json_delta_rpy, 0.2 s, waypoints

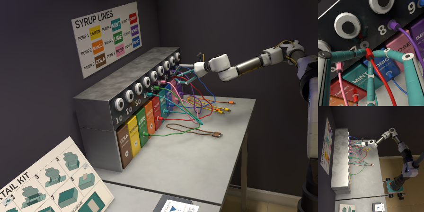R 742 -433 1118, 93 -12 -35, -37 -40 -84, 11, tips 0 -18 197, 8 5 197, -7 4 197. Base. Camera 128 1101 1681, 40 -82 -41, -91 -39 -10

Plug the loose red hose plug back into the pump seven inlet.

{"arm": {"position": {"x": 4.5, "y": 0.3, "z": -2.1}, "rotation": {"roll": -0.3, "pitch": -0.3, "yaw": 0.5}, "grip": 0.13, "thumb": {"thumb_x": 0.0, "thumb_y": 19.5, "thumb_z": -6.9}, "index": {"index_x": -28.6, "index_y": -16.1, "index_z": -15.0}, "middle": {"middle_x": 29.2, "middle_y": -16.0, "middle_z": -16.2}}, "base": {"forward": -0.1, "left": 0.0, "turn_left": 0.0}}
